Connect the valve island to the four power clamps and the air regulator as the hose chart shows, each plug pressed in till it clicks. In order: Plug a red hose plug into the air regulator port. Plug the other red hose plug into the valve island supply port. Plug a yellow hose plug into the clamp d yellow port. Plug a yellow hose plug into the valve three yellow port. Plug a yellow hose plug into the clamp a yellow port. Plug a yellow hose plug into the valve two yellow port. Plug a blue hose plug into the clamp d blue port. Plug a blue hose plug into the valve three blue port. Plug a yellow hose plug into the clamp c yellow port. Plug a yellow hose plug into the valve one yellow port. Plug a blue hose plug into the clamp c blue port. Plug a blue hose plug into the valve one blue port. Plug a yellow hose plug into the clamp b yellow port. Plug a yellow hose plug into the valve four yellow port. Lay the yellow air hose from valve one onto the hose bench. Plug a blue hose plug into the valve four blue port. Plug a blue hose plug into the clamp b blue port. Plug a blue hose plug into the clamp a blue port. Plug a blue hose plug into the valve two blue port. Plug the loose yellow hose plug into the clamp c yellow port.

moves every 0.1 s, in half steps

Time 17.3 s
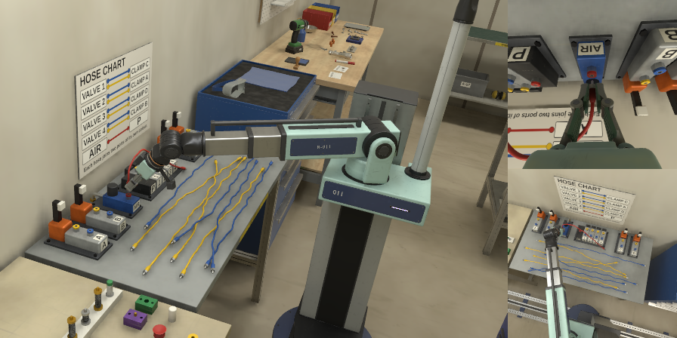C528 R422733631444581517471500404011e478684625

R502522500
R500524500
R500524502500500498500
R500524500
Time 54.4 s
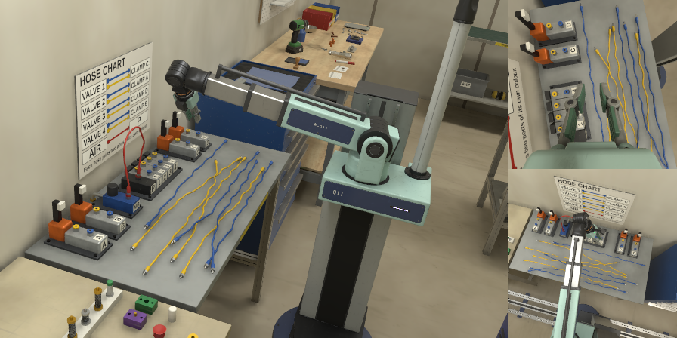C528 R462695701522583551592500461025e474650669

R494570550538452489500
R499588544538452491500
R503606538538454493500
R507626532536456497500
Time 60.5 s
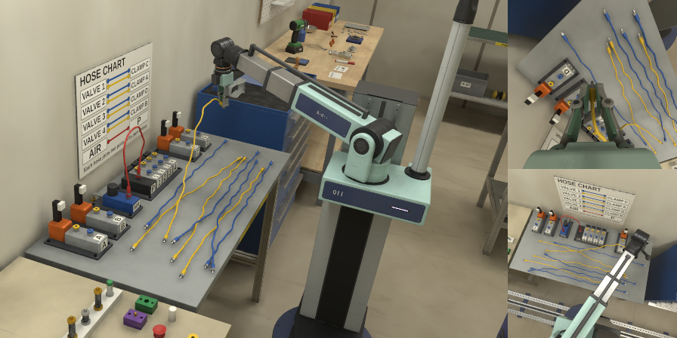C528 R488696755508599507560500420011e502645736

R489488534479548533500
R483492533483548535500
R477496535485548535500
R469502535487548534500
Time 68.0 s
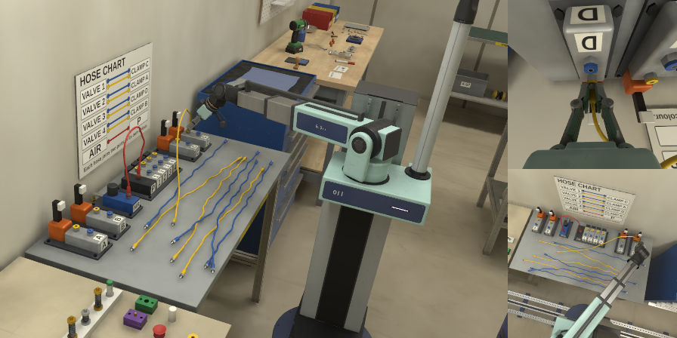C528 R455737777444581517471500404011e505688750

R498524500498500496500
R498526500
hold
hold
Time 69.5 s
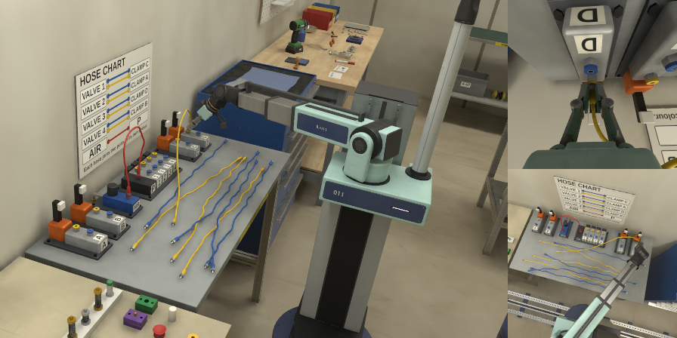C528 R455737776442580518470500405011e506689750

hold
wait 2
R496530500
R494526502
hold
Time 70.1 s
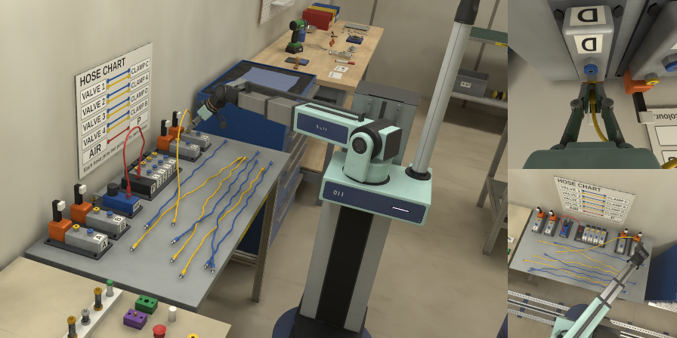C528 R455737777443580518470500404011e506689750

R492524502
hold
hold
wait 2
R494524502498500492500
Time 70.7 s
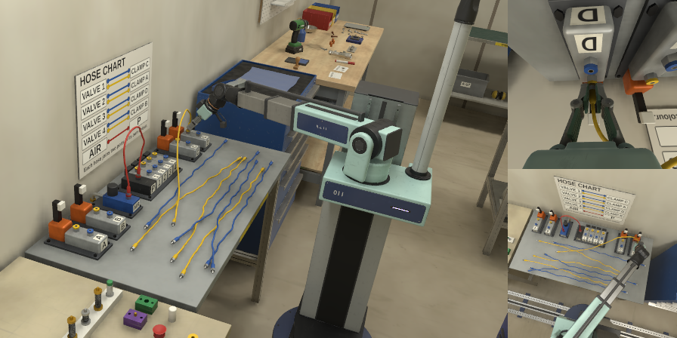C528 R455737777443581517471500404011e505689750

R494524502496500488500
R494524502495500484500
R496524500495500484500
R496524500
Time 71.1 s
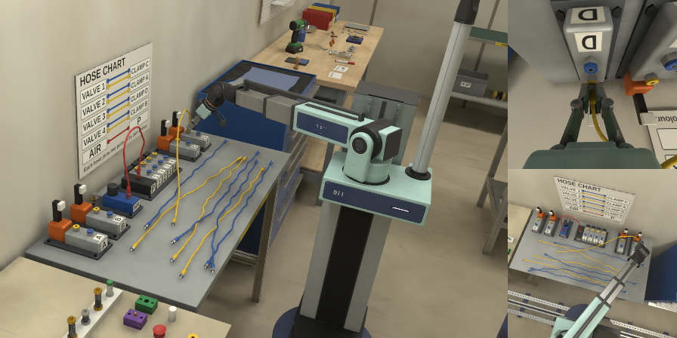C528 R455737777447583517470500404011e503687751

hold
hold
hold
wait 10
R498510500
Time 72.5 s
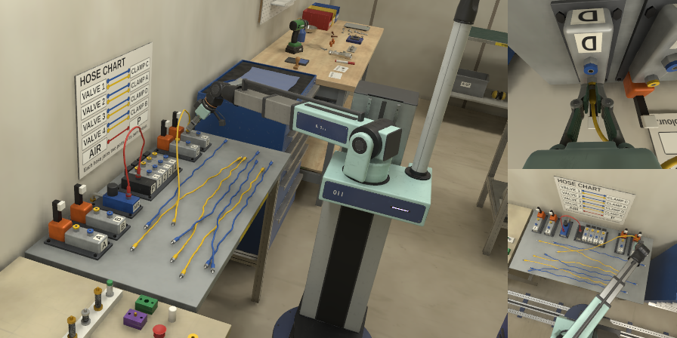C528 R455738777449585516470500405011e502687751

R500504500498498498500
R500500500498498500500
R500498500
R500496500500500502500
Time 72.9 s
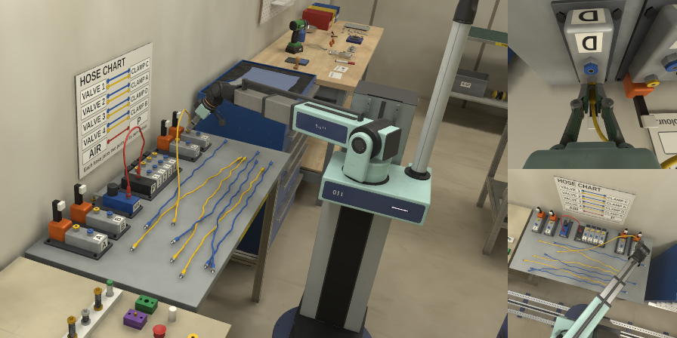C528 R455738777449585515471500404011e502687751

hold
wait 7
R500496498500500502515
hold
hold
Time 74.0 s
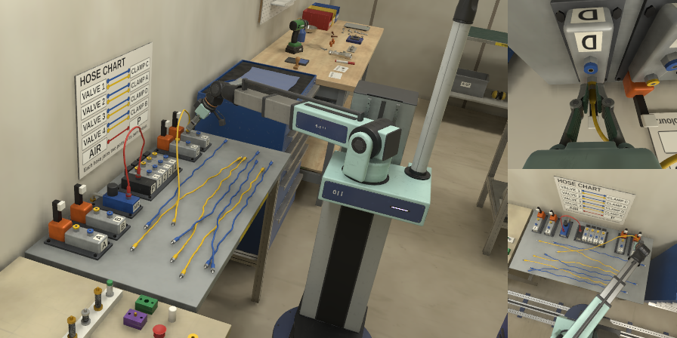C528 R454737777449585515471500404019e502687751

hold
R502502500
hold
R502500500
R506494500
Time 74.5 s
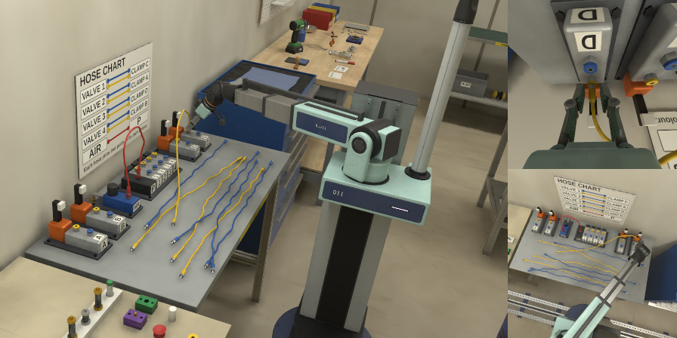C528 R455737777449584515471500404026e502687751

R514480496500502498500
R530452489500504494500
R545422480498508490500
R563394468493514482500
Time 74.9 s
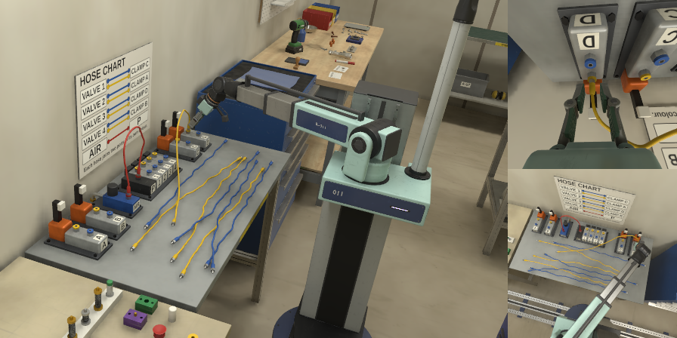C528 R459730775451586516469500405026e505680749

R572382454489522476500
R576378435487530468500
R575384415483534465500
R571396396481536463500
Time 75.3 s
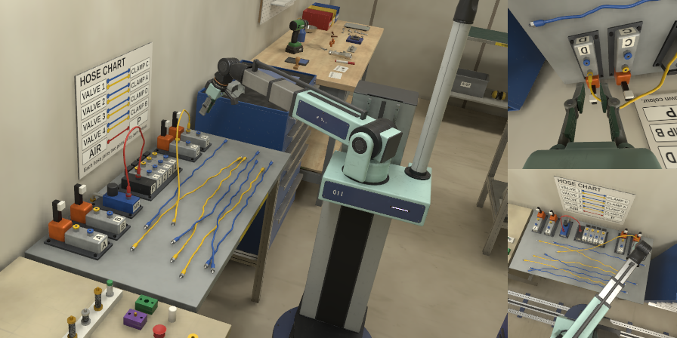C528 R471711766467593516455499410026e508660740

R564410380479536461500
R556424366477538463500
R547436354475538465500
R539448347475538471500
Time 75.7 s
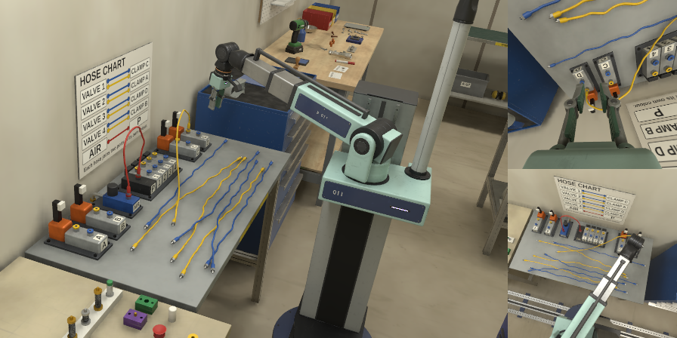C528 R480697744489599508437500422026e506645726

R531458341477536477500
R523468337483536483500
R514476335488536488500
R506482334488536490500
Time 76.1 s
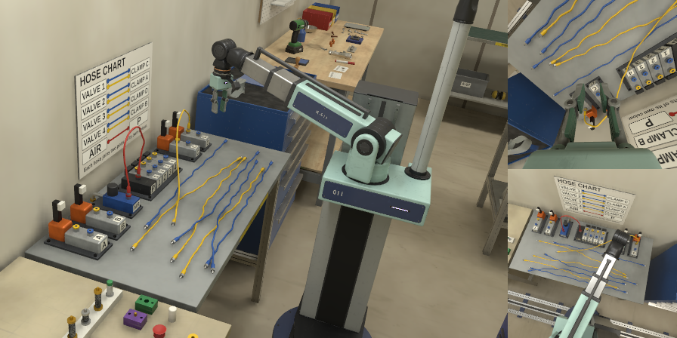C528 R485691718501600499423500437026e505640707

R500490332484538491500
R494500330478538487500
R490510330469538485500
R488522334463538483500
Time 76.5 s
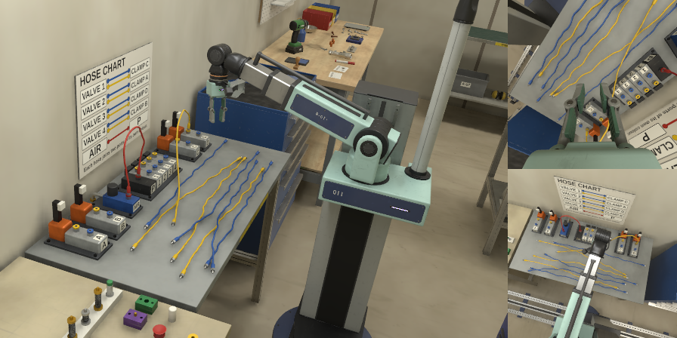C528 R484690690506599488411500455026e504640689

R489534342457540483500
R491550354453538484500
R494562370449536486500
R496570392448532488500
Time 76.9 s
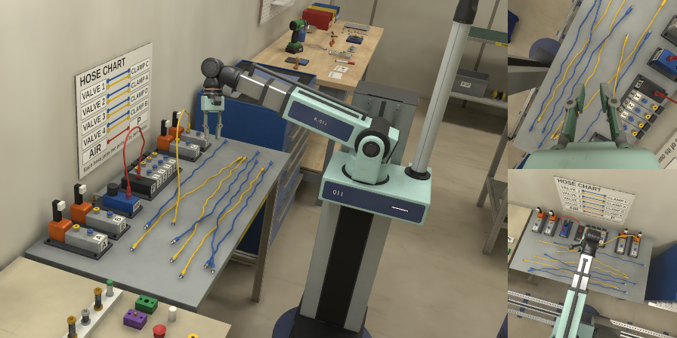C528 R483697666510592463403500475026e501649680

R497574410444530490500
R500580426442526492500
R502592438442524494500
R504610444446524496500
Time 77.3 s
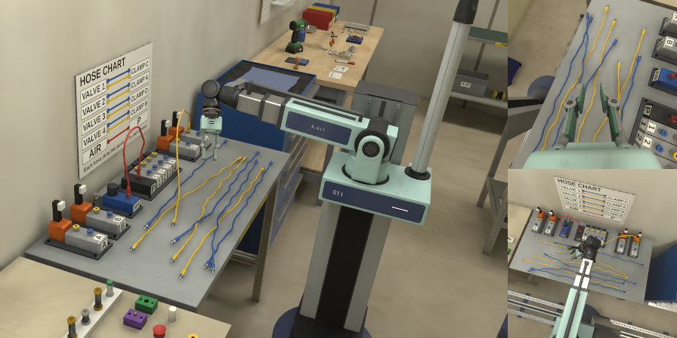C528 R483710652507576435401500490026e503668682

R506624450454522498500
R505628460466518499500
R505618472478514501500
R504596486
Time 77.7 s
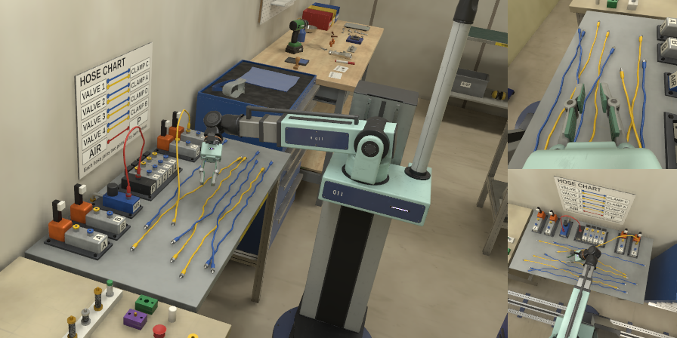C528 R484730645500559419400500501026e507693683

R502570492496506500500
R500544498
hold
R500510500500500500500
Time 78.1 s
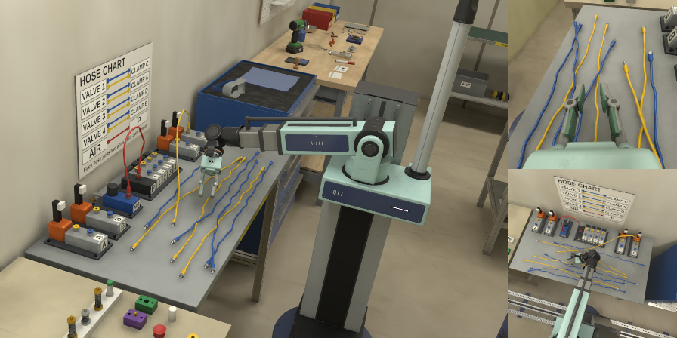C528 R484740644497557418400500503026e509701683

hold
hold
hold
hold
R492500494
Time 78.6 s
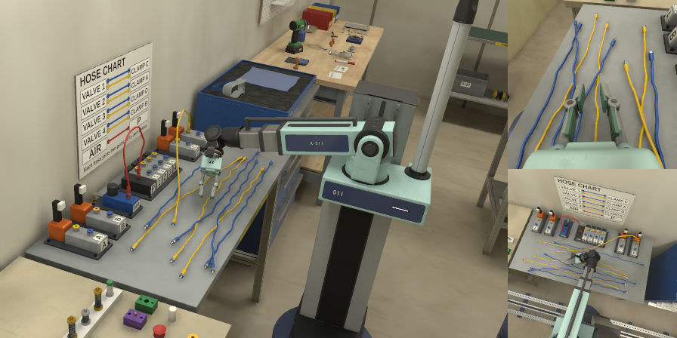C528 R484740644498557418400500503026e508702683

R482502487
R461506469
R442510452
R426514438
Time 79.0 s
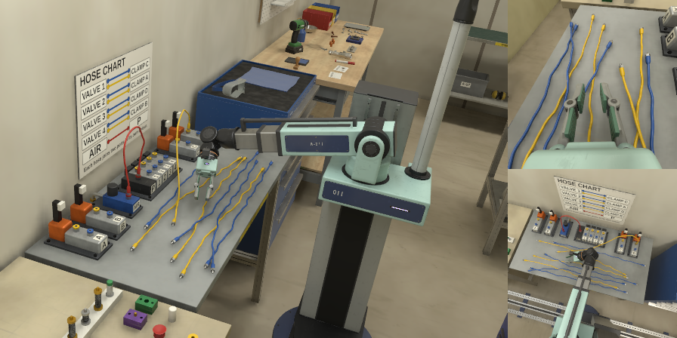C528 R479741640498557418400500503026e504702680

R420518433
R422524431
R428532432
R440540440
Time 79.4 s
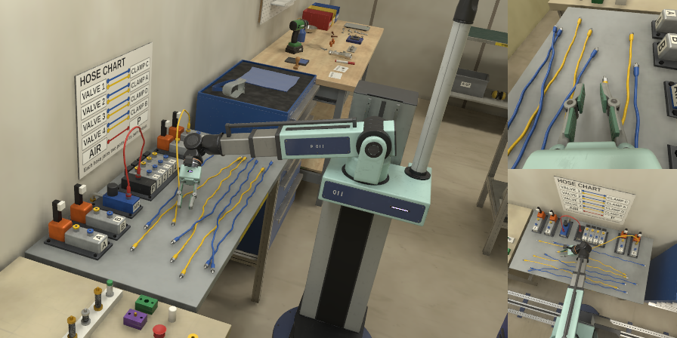C528 R466745628498557418400500503026e491706671

R454546452
R473544469
R487538482
R496528494
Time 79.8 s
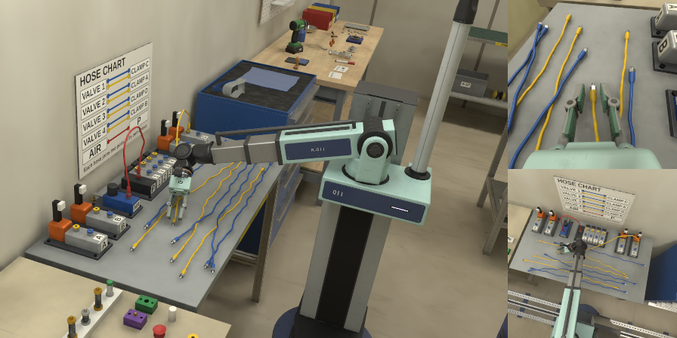C528 R460752622498557418400500503026e485712665

R498516498
hold
R500502500
hold
hold
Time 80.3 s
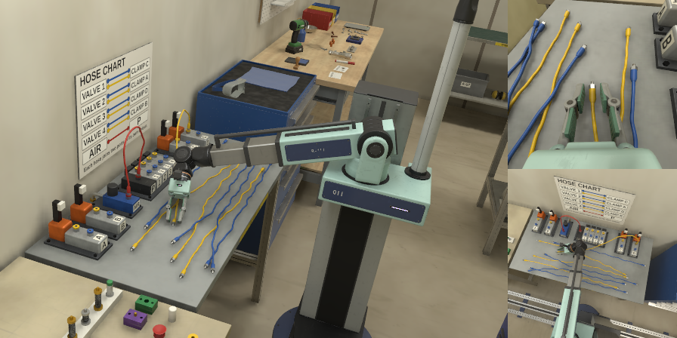C528 R460754622498557418400500503026e485714665

R500500500500500500474
hold
hold
hold
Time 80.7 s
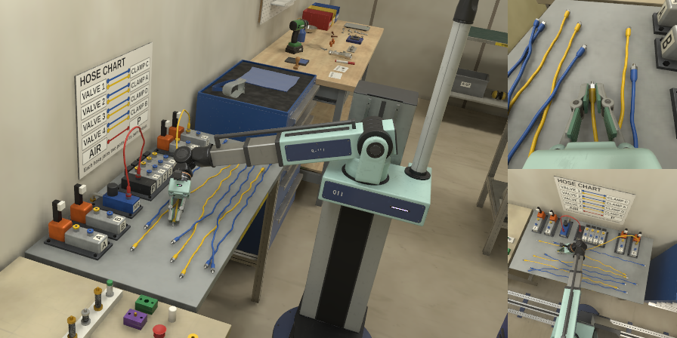C528 R460754622498557418400500503011e485714665

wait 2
R500496502
R500490504502498500500
R498468512504496500500
R497436522510492500500
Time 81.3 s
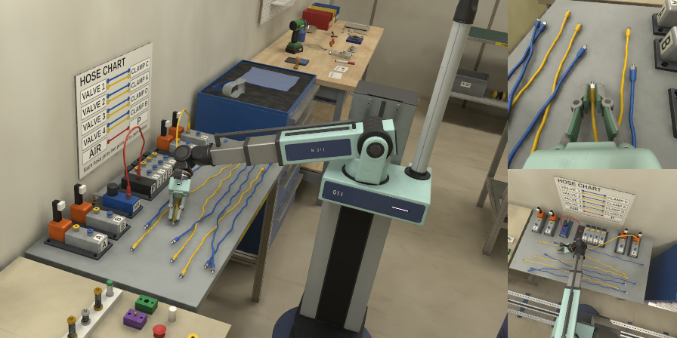C528 R460752622498558419400500502011e484712665

R493402530516488501500
R489372534522482501500
R485354537526478501500
R481346539532474503500
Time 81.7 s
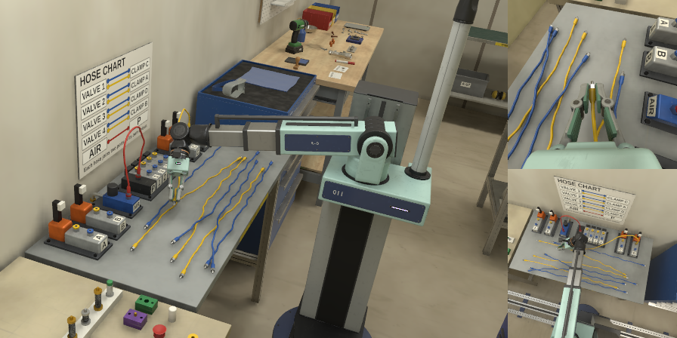C528 R458733628505567426400500493011e480692667

R479346541536470505500
R475346543540466507500
R474352549542464509500
R470362555544462511500
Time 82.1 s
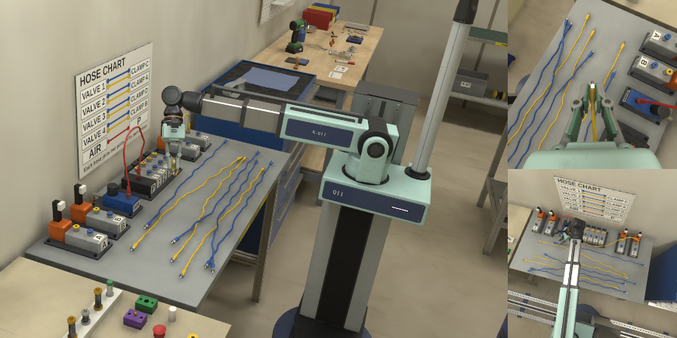C528 R454708635514582444403499475011e471663664

R468374561545462515500
R466388565543460517500
R466402571543460519500
R464414575543460523500
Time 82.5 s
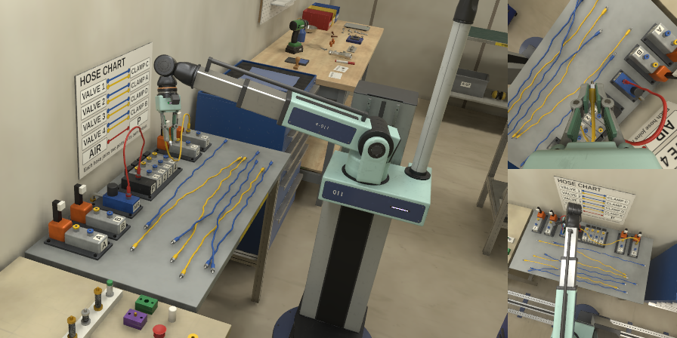C528 R449688646515594469411499454011e465640661

R463424579541462525500
R463432583541462527500
R461442587539462529500
R461448591537460531500
